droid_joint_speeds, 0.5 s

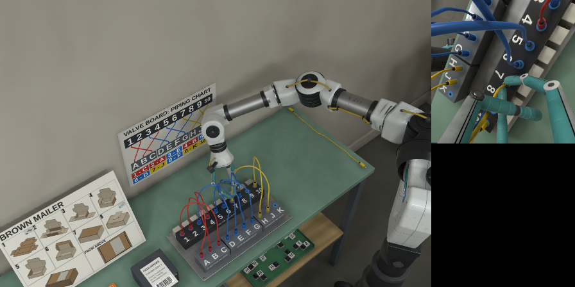R joints 87 26 -110 54 -59 81 -122, 587 -96 89, -32 23 -92, 74 -54 -39, 36, tips 0 54 155, 8 4 199, -10 4 199. Torso joints 398. Base. Camera 271 938 1565, 23 -63 -74, -95 -32 -2

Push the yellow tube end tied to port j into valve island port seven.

[-0.02, -0.01, 0.00, -0.01, 0.00, -0.01, -0.01, 0.82, 0.000, 0.000, 0.000, 0.012, 0.003, 0.006, -0.008, 0.006, 0.006, 0.000, 0.000, 0.000, 0.000]
